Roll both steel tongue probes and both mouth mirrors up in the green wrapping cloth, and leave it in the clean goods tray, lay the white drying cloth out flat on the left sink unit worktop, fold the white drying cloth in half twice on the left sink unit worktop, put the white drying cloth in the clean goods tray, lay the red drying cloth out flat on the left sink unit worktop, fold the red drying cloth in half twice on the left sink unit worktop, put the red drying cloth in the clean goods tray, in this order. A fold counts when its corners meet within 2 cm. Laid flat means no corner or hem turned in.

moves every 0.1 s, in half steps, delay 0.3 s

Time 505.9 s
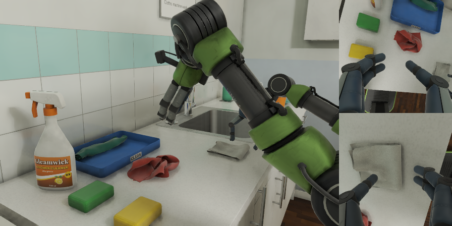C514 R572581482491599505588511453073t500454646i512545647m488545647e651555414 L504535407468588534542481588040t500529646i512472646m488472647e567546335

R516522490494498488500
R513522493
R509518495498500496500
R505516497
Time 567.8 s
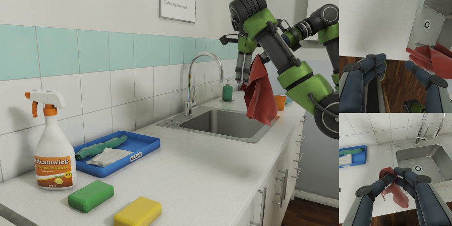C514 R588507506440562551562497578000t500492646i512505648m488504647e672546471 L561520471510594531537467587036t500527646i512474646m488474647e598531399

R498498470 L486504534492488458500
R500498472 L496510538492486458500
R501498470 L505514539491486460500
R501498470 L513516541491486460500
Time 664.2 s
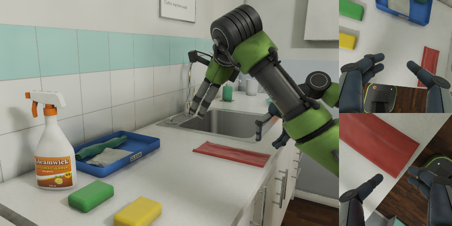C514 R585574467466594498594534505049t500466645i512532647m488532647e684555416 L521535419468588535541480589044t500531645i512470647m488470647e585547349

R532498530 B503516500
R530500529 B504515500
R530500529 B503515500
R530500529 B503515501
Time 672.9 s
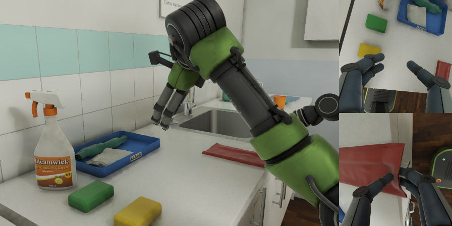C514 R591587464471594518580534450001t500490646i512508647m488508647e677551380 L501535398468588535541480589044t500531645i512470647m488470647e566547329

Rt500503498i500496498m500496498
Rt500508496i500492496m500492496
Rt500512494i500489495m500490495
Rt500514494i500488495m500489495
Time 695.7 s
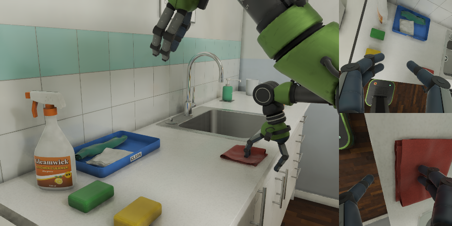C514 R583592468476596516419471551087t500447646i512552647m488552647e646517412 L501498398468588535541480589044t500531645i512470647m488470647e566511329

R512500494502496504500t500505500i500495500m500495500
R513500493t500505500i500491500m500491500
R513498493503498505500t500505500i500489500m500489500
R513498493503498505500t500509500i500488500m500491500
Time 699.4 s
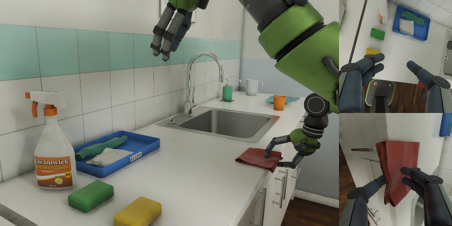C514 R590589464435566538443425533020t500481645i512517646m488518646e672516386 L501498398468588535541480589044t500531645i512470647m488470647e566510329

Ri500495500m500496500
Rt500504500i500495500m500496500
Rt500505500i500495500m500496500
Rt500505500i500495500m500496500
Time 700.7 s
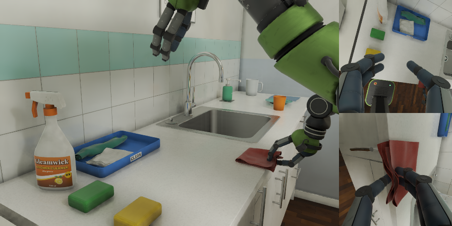C514 R591589464434565538443424533002t500488647i512507648m488507648e672516385 L501498398468588535541480589044t500531645i512470647m488470647e566511329

Rt500517493i500485494m500489495
hold
Rm500489495
Rt500518491i500484492m500487493
Rt500519491i500483492
R502498497
R502496497m500486494
R501492498
R499490502
R498486503498502499500
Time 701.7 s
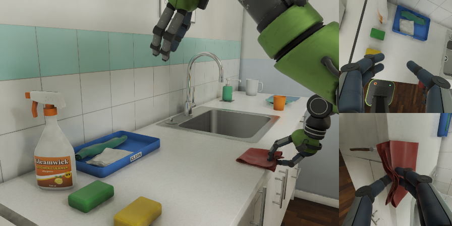C514 R591589464434565538443424533000t500490647i512507648m488507647e672516385 L501498398468588535541480589044t500531645i512470647m488470647e566511329

R495480503
R493476505498502499500
R492474507500502497500
R489472507498504496500
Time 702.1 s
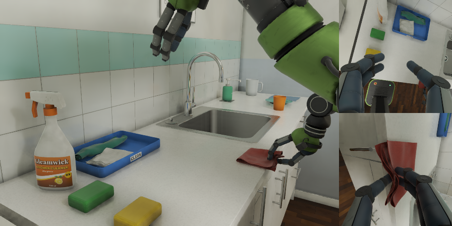C514 R590587464435566538443425533000t500490647i512507648m488507647e672516386 L501498398468588535541480589044t500531645i512470647m488470647e566511329

R488468509497504495500
R487466507495504493500
R487466507495504493500
R487468507496504492500
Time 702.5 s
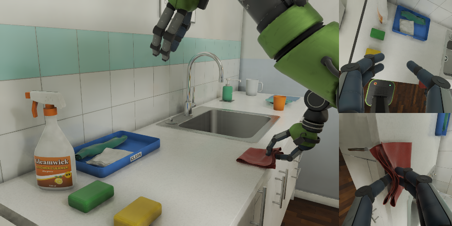C514 R589583465437567538443426535000t500490647i512507648m488507647e671517387 L501498398468588535541480589044t500531645i512470647m488470647e566511329

R489474507
R492482504498502496500
R496488502
hold
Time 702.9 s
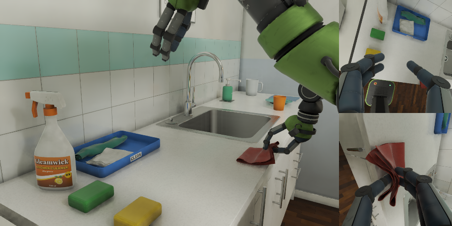C514 R587578466440571538440429538000t500490647i512507648m488507647e669517390 L501498398468588535541480589044t500531645i512470647m488470647e566511329

hold
hold
R496492502497502500500 L506498499
R491486505496504499500 L507496501502502501500
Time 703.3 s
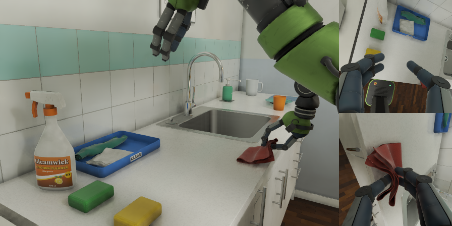C514 R586576467441571538440430539000t500490647i512507648m488507647e668518391 L501498398468588535541480589044t500531645i512470647m488470647e566511329

R483474512494506501500 L510494503
R478466515492508501500 L512494504500504503500
R472460519492508501500 L515494504500504503500
R472460519489510501500 L516492502500504503500
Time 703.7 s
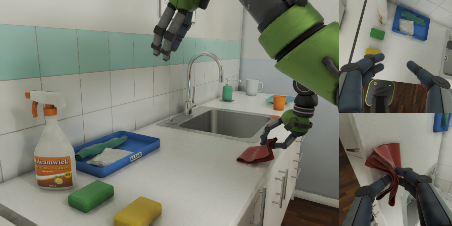C514 R584575468442572538440431541000t500490647i512507648m488507647e667518393 L501498398468588536542479589044t500531645i512470647m488470647e566511329

R470460522488514503500 L516492502500504503500
R470460522485520503500 L515492504500506503500
R469462526480528502500 L515492504502506504500
R468462528478534503500 L515492504
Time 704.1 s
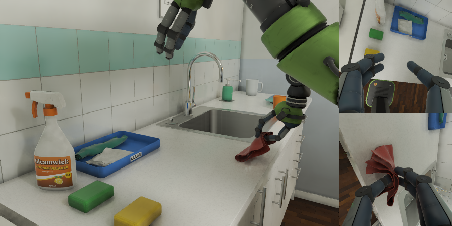C514 R580568471444574537444433548000t500490647i512506648m488507647e662518398 L503497399467587536544480588044t500531645i512470647m488470647e567511329

R468464528478538503500 L516492502500504503500
R466462527476540504500 L516492502500504503500
R466464530476540504500 L518492504500504503500
R465464531476540504500 L518494504502506501500
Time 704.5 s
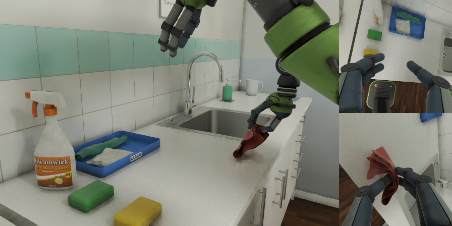C514 R574563476449577538455438564000t500490646i512506648m488507647e655519405 L506496400467586538547480586044t500531645i512470647m488470647e568511329

R467466535478540503500 L516494505503506502500
R467468538478542503500 L515492504
R468472541480542502500 L515492504502504504500
R468474544482542504500 L516492502500504503500
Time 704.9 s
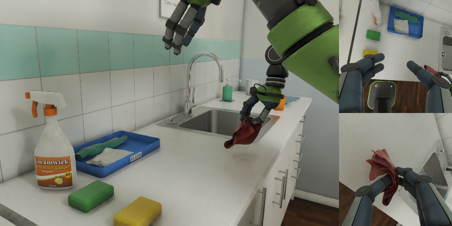C514 R569557481456581538473447580000t500490646i512506648m488507647e648517412 L508495401467586539549480585044t500531645i512470647m488470647e568511329

R467474545483542502500 L516494502500504503500
R466474547483544502500 L516494502500504503500
R466474547483544502500 L516492502500506503500
R466474547483544502500 L515492504
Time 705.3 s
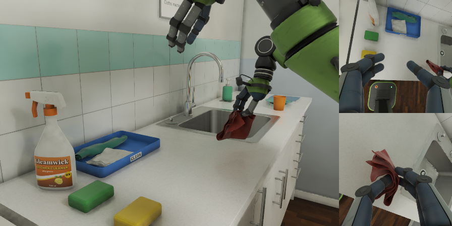C514 R564553489464585539494456590000t500490646i512506648m488507647e641515420 L510494402466585541552481583044t500531645i512470647m488470647e569512329

R467476548483544502500 L515492504502506504500
R468478551483544502500 L515492504
R468482554485544503500 L516492502502504504500
R467484558488544503500 L516492502502504501500
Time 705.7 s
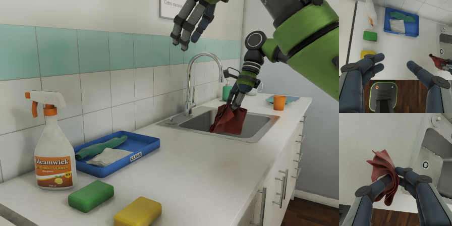C514 R558550497473588538517465592000t500490646i512506648m488507647e633511429 L512493402466584542554481582044t500531645i512470647m488470647e570512329

R466488560489546504500 L516492502502504501500
R464488561489546504500 L516492502502504501500
R464490561489546504500 L516492502500506503500
R464488561489546504500 L516492502502506504500
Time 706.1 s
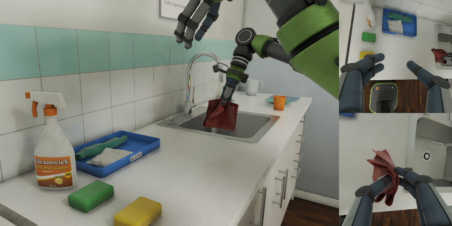C514 R553547506482591537540473587000t500490646i512506648m488507647e627506437 L515492403466583543556481580044t500531645i512470647m488470647e571512329

R464488561489546504500 L515494504
R466488560489544504500 L515494504500504503500
R472490552492538504500 L513494503500504503500
R479490539495530503500 L510494500
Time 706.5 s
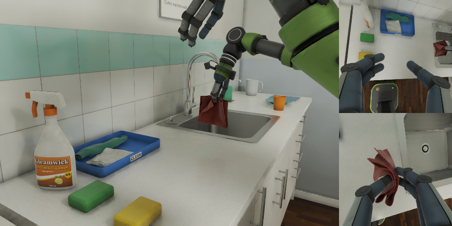C514 R547546517489593534562479575000t500490646i512506648m488507647e620499445 L517491404465582545559482579044t500531645i512470647m488470647e571512330

R487492523
R494494511
hold
R501496498500502500500 L502498497
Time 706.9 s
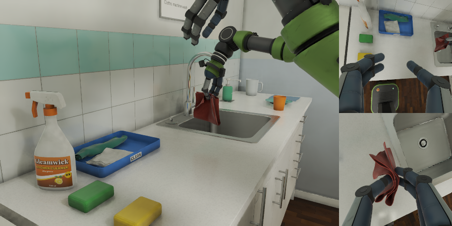C514 R543545524494595532575483564000t500490646i512506648m488507647e616492451 L518490405465582545560483578044t500531645i512470647m488470647e572512330

hold
hold
hold
hold
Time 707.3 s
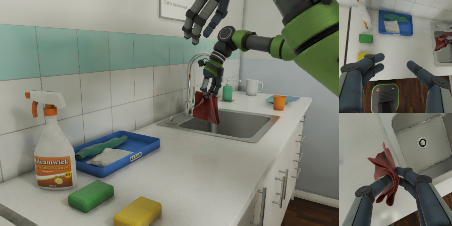C514 R543545525494595532576484562000t500490646i512506648m488507647e615492452 L519490405465582546561483578044t500531645i512470647m488470647e572512330

hold
hold
hold
hold
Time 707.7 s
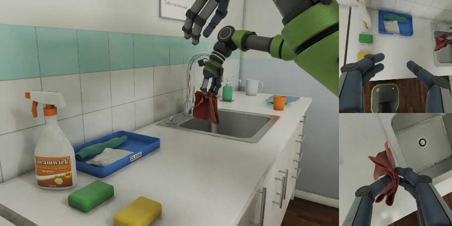C514 R543545525495595532577483562000t500490646i512506648m488507647e615492452 L518490405465582545561483578044t500531645i512470647m488470647e572512330

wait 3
L502502497
Re498502503 L502504497e497506500
L502510497e497510500
Re496512505 L502514497e496516502
Re496516505 L500520497e496520502
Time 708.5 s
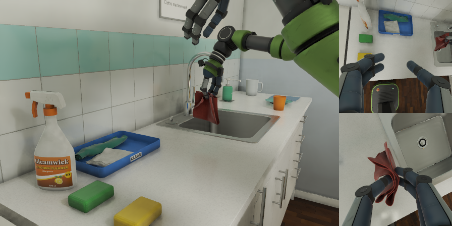C514 R543545525495595532576483562000t500490646i512506648m488507647e615492452 L519490405465582545561483578044t500531645i512470647m488470647e572512330

Re495520503 L500524497e497526500
R501496498e495524503 L500530497e497530500
Re493528505 L502534497e497536500
Re493532505 L502538497e497540500
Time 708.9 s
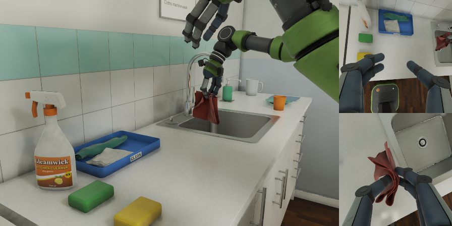C514 R543545525494595532576484562000t500490646i512506648m488507647e615495452 L519493405465582545561483578044t500531645i512470647m488470647e572516330

Re492536507 L502542497e496544502
Re492538507 L501544498e496546502
Re491540508 L501548498e496550502
Re491540508 L501552498e497552500
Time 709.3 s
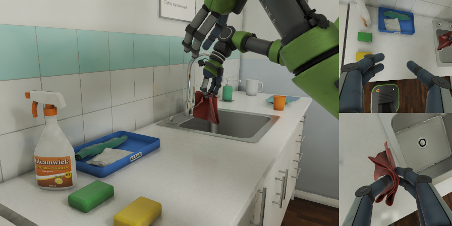C514 R543545525494595532576483562000t500490646i512506648m488507647e615500452 L519499405465582546561482578044t500531645i512470647m488470647e572522330

Re490540510 L501554496e498554499
Re490540510 L501556496e500554500
Re489538511 L501558496e501556498
Re489538511 L502558497e501556498
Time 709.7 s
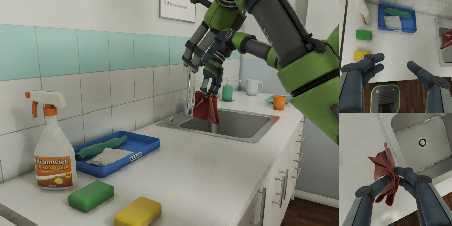C514 R543545525494595532576483562000t500490646i512506648m488507647e614508453 L519507405465582546561482578044t500531645i512470647m488470647e572530330

Re489538511 L501560498e501556498
Re489536511 L501560498e501556498
Re487536513 L501558498e501556498
Re487534513 L502558497e501556498
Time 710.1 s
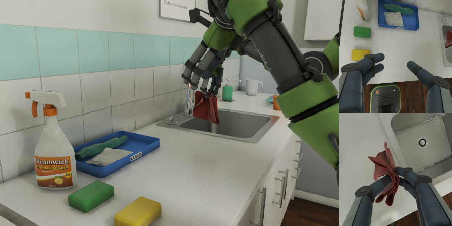C514 R543545525494595532577484562000t500490646i512506648m488507647e613515455 L519517405465582546561482578044t500531645i512470647m488470647e572540329

Re487534513 L502554497e500554500
Re487532513 L502552497e497554500
Re487532513 L501552498e496554502
Re487532513 L500552497e496554502
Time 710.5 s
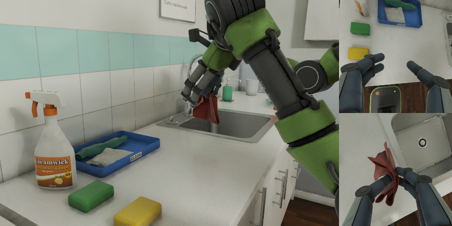C514 R543545525494595532576484562000t500490646i512506648m488507647e611521457 L519527405465582546561483578044t500531645i512470647m488470647e573549329

Re487532513 L500550497e495554503
Re486530514 L501546496e493552505
Re487530513 L502542497e491550505
Re489524511 L502538497e493546505
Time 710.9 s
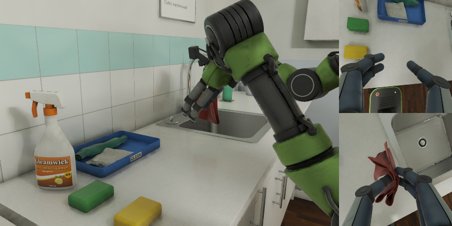C514 R543545525494595532576484562000t500490646i512506648m488507647e610527459 L519535405465582546561483578044t500531645i512470647m488470647e573557329

Re490520510 L501534498e495538503
R501500496e491516508 L501530498e497532500
Re492512507 L501528498e497528500
L501522498e500522500
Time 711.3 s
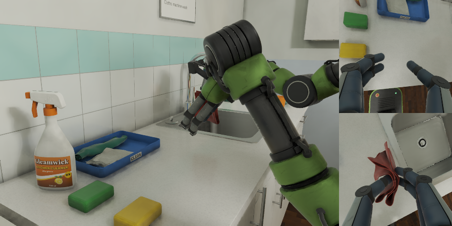C514 R543545525494595532577483562000t500490646i512506648m488507647e608531460 L519542405465582546561482578044t500531645i512470647m488470647e572565330

L502518497e498518499
L501512496e497512500
hold
hold
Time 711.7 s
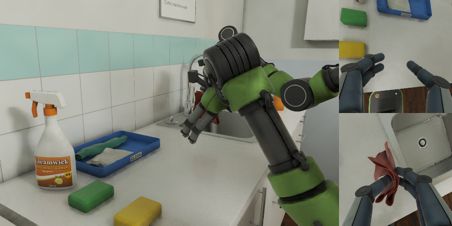C514 R543545525494595532576483562000t500490646i512506648m488507647e607533461 L519547405465582546561482578044t500531645i512470647m488470647e572569330

R501498498 L501500498
hold
hold
hold
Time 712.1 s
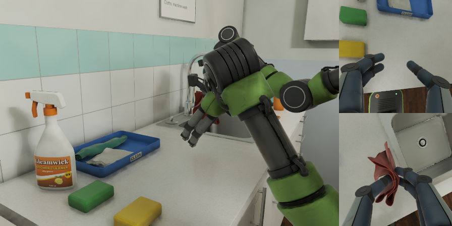C514 R542545525495595532576483562000t500490646i512506648m488507647e607534462 L519548405465582546561483578044t500531645i512470647m488470647e572570330

B502500503
B510499515
B522498532
B533497548
B540497557
B541497559
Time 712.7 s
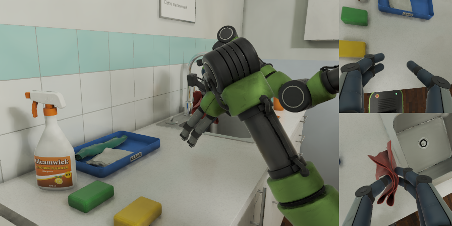C514 R536544523493595532575484565000t500490646i512506648m488507647e598534463 L516547402463582544558483580044t500531645i512470647m488470647e569570329

B537497553
B527498540
B514499521
hold
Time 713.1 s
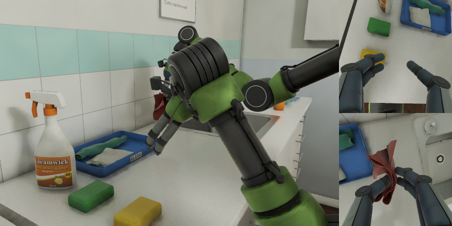C514 R491546513489595530563483576000t500490646i512506648m488506647e565534463 L491549390457582537544483588044t500531645i512470647m488470647e558570326

hold
hold
hold
hold
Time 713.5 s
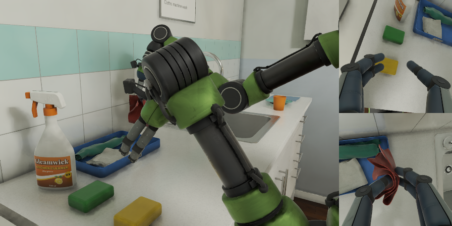C514 R479544506487595530558483579000t500490646i512506648m488506647e558534462 L486548384455582535539482590044t500531645i512470647m488470647e557570325

hold
hold
hold
hold
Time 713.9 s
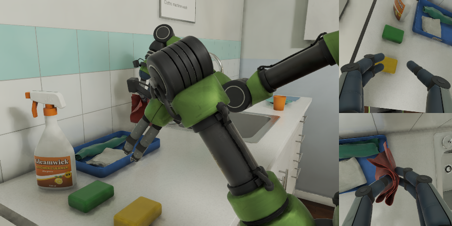C514 R479545507487595529558483579000t500490646i512506648m488506647e558534462 L486548385455582535539483590044t500531645i512470647m488470647e556570325

hold
hold
hold
hold
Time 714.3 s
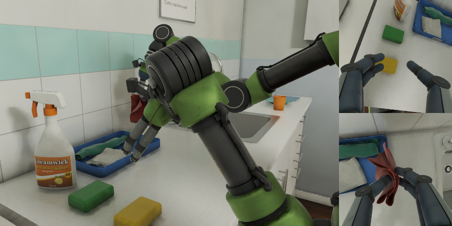C514 R480545507487595529558484579000t500490646i512506648m488506647e558534462 L487548384455582535539483590044t500531645i512470647m488470647e557570325

hold
hold
hold
R497498490494500501500
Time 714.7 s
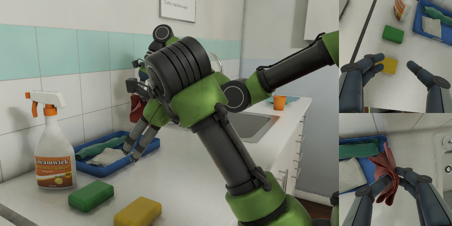C514 R479545507487595529558483579000t500490646i512506648m488506647e558534462 L486548385455582535539483590044t500531645i512470647m488470647e556570325

R491500483490498500500
R481500470482496501500
R475500460476494501500
R470502454472494500500
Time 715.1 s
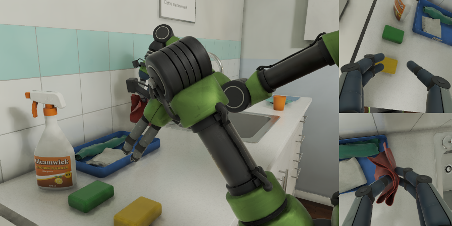C514 R479545506487595528558485580000t500490646i512506648m488506647e557533462 L486548385455582535539483590044t500531645i512470647m488470647e556570325

R469502452469494501500
R469502452469494501500
R469504452469494501500
R470508454470496502500
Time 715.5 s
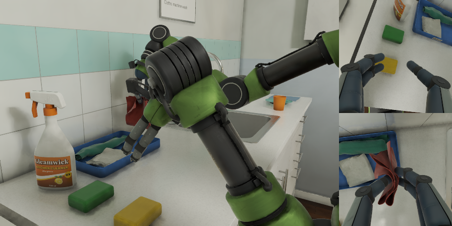C514 R475546500486598515556495583000t500490646i512506648m488506647e555530463 L486548385455582535539483590044t500531645i512470647m488470647e556570325

R472512455470496502500
R474514456470498502500
R475516457469498501500
R474518459469500501500
